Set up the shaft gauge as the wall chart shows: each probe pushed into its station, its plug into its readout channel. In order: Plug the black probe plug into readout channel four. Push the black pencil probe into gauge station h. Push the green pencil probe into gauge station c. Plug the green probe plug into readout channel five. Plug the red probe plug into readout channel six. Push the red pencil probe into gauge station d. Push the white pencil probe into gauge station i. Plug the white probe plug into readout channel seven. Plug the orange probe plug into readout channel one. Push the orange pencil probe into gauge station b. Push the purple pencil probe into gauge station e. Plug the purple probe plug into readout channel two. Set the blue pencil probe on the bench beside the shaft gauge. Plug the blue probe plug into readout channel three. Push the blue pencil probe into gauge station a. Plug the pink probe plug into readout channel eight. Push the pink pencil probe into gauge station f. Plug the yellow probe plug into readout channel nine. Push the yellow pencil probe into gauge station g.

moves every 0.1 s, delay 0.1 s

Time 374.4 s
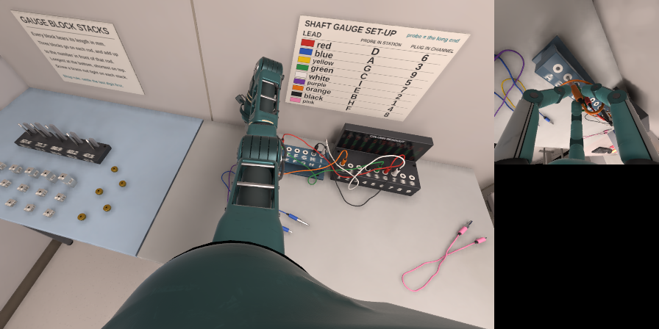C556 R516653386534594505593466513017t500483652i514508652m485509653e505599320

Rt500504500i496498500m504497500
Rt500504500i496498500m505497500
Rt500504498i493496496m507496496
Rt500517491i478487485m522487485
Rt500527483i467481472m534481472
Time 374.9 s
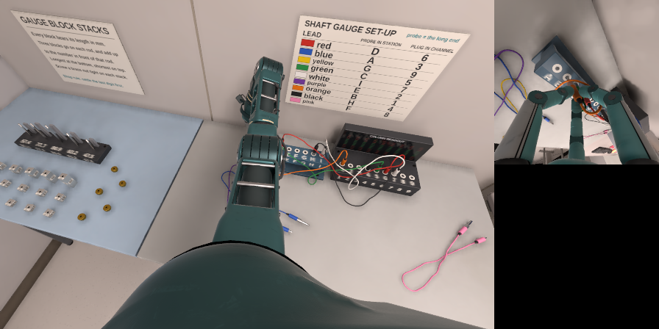C556 R516653386534594505593466513009t500486652i511506652m489507653e505599321

Rt500530480i464479467m536479467
hold
hold
R501500500t500528481
hold
hold
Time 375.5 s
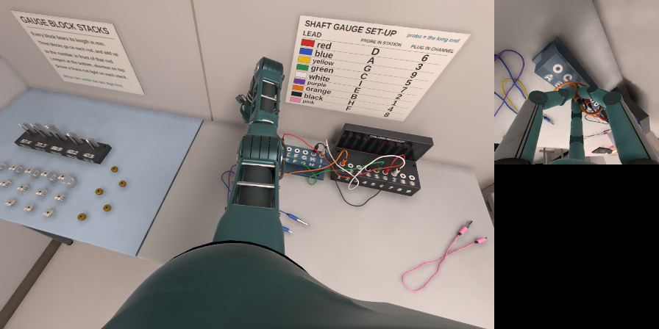C556 R516654386534594505593466514006t500489651i510506652m490506652e506599320

R498500499
R496500498
R497504499
R499507500
R500509500
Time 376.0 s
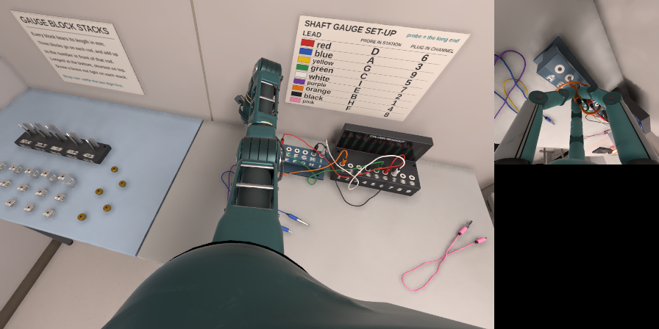C556 R515654386534594505593466513006t500489651i510506652m490506652e505600320

R500512499
R500512500
R500513500
R500515499
R500518499
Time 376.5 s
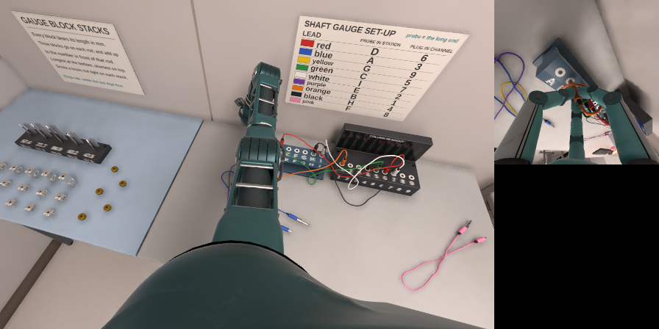C556 R515657387534594506593465513006t500489651i510506652m490506652e505600321

R500517500
R500515500
R500515499
hold
hold
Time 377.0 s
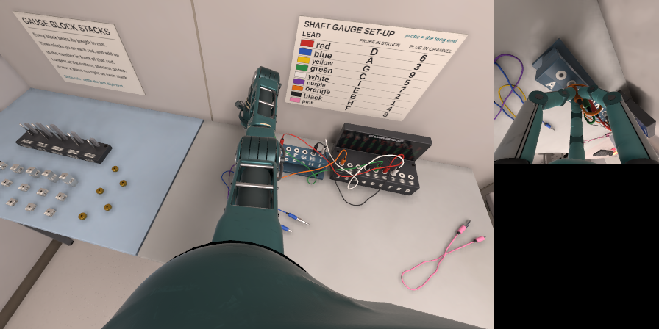C556 R515659388534594506593465513006t500489650i510506651m490506652e505600322

hold
R500511499
R500508499
R500505500
R500502499
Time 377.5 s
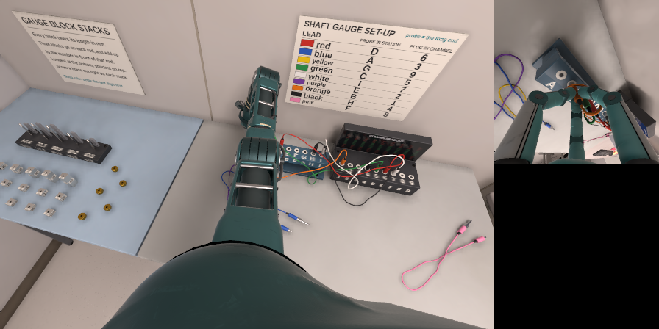C556 R515659387534594506593465513006t500489650i510506651m490506652e505600321

R500500499
R500499500
hold
R500498499
hold
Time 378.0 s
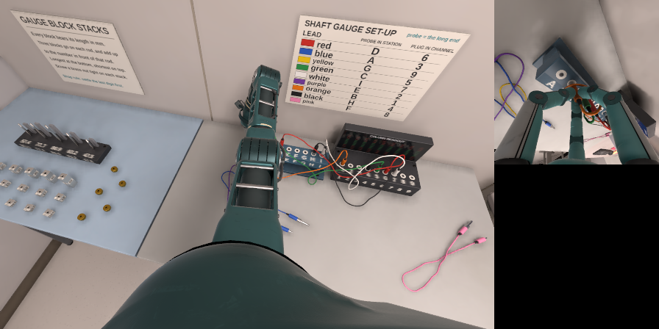C557 R515659386534594505593466513006t500489651i510506652m490506652e505601320

hold
hold
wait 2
R500497499
hold
hold
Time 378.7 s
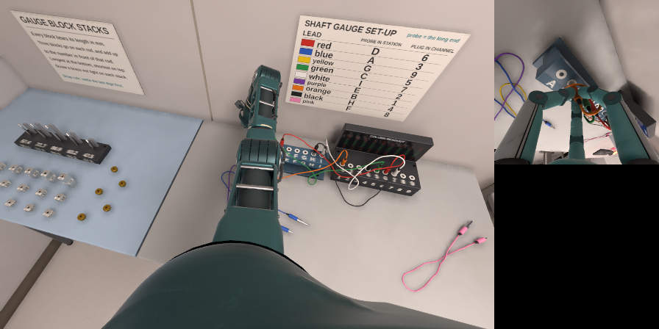C557 R515659385534594505593466514006t500489651i510506652m490506652e505601319

Rt500527482i465480469m535480469
R499498499t500520488i473485479m527485479
Rt500504497i492495494m508495494
Rt500492501i506503500m494503500
Rt500491502i508505501m492505501
Rt500491502i508505501m492505501
R499498499t500496501i507504501m495503501
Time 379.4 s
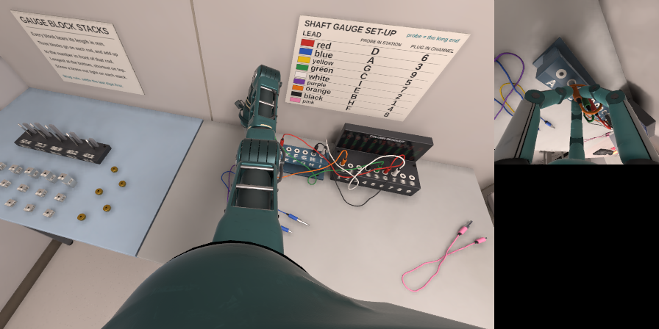C557 R515658386534594505593466513020t500481652i516509652m484509652e505601320

R499496500t500499500m499501500
R498491500t500501500
R497484500
R496480499i499500500
R496480499i498499500
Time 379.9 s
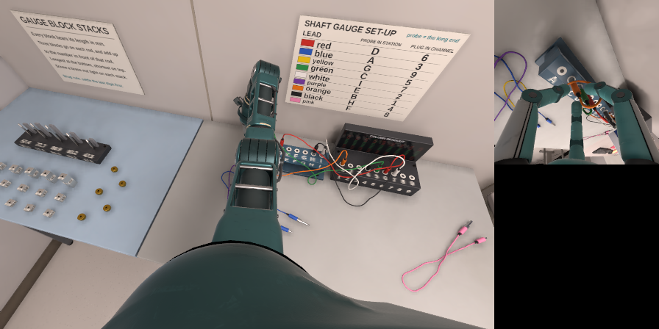C557 R514653385534594505593466513027t500479653i521512653m481511653e504600320

R497485499
R498491500i498499500
R499496500
hold
hold
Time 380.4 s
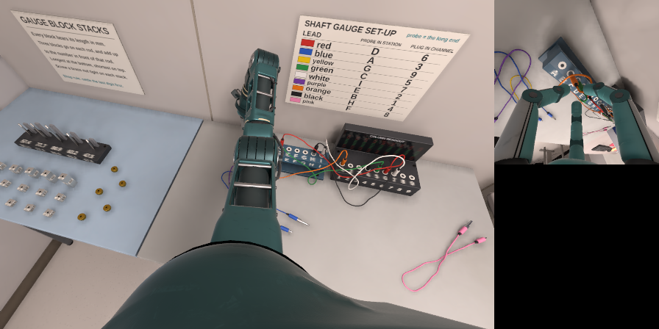C557 R512647385534594505593466513025t500479653i518511653m481511653e503600320

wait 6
R500501500
hold
R500501501
hold
hold
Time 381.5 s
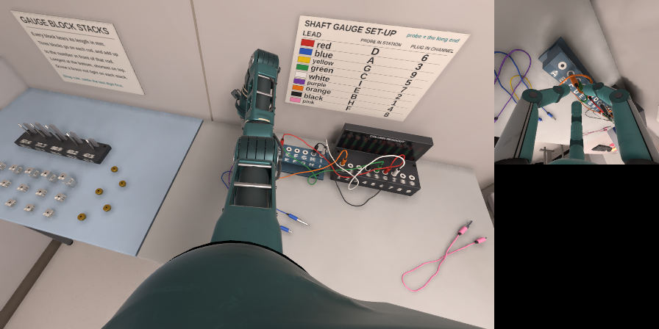C556 R512648385534594505593466513025t500479653i518510653m481511653e503599320

R494496502503495498500t500498500i501501500m499500500
R486494505506490497500
R477502507508483495500
R470512506509477492500
R464517502510472491500
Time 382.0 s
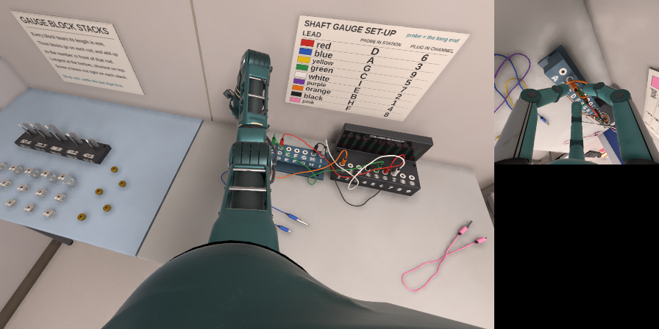C556 R505648388537591520587459527028t500477653i519511653m481511653e496607317

R461518499510470491500
R461517494510469490500
R461516490510469490500
R462515486509469490500
R463513483509468490500
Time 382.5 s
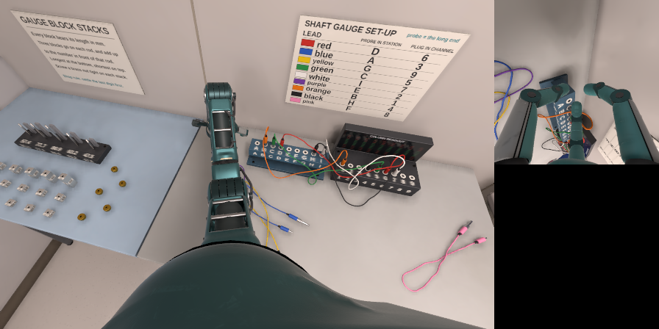C557 R484656387530577557552437558028t500477653i519511653m481511653e486625301

R466511480508468490500
R468511476508469490500
R471510473507469490500
R475508471507468489500
R479507470507468489500
